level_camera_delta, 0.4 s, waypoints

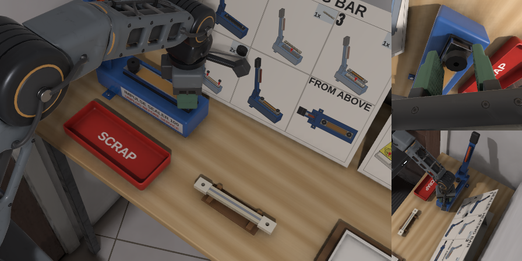R -2 720 604, 0 100 1, 1 1 -100, 40. Camera 815, 2 81 58, 100 -2 0

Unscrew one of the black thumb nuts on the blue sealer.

R500504500500500500473
